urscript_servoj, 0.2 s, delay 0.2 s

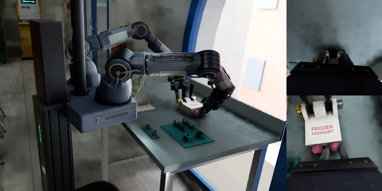R joints 40 72 40 66 -30 52 -86, 592 -235 28, 10 55 -83, 98 -18 0, 31. L joints -20 80 -13 55 21 50 86, 588 -70 36, -6 -38 -92, 99 -14 0, 46. Torso joints 589. Base. Camera -463 -1032 563, 58 74 -34, 80 -60 4
servoj([0.7038, 1.2580, 0.7033, 1.1517, -0.5278, 0.9032, -1.5079]) # right
rq_move(183) # right
servoj([-0.3567, 1.3951, -0.2184, 0.9547, 0.3580, 0.8684, 1.5059]) # left
rq_move(148) # left
set_torso([0.589])
set_base([0.000, 0.000, 0.0000])

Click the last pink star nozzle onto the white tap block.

servoj([0.7072, 1.2649, 0.7118, 1.1527, -0.5220, 0.9035, -1.5244]) # right
rq_move(255) # right
servoj([-0.3593, 1.3992, -0.2117, 0.9500, 0.3609, 0.8711, 1.5024]) # left
set_base([0.000, 0.000, -0.0001])
